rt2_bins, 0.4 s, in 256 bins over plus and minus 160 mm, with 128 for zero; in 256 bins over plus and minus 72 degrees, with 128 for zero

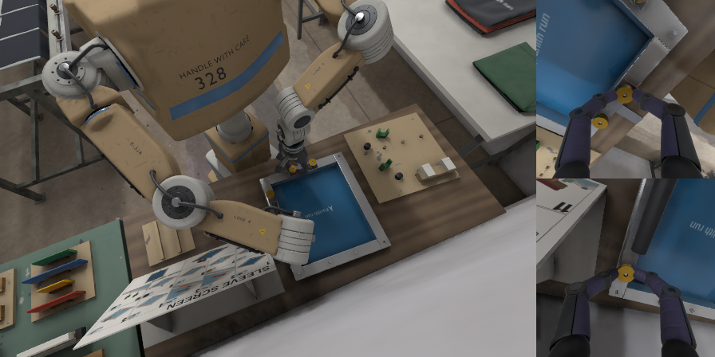R 464 -162 60, 0 0 -100, 15 99 0, 18, tips 0 -17 145, 0 17 146. L 274 30 54, 1 1 -100, -96 -28 -1, 18, tips 0 16 145, 0 -18 146. Base. Camera 541 -252 836, -35 23 -91, 67 74 -7

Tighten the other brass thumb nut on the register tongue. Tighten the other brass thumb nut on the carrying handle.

0 127 128 128 128 128 128 237 128 102 143 128 165 152 128 128 129 128 128 129 237 128 155 143 128 92 151 128 128 128
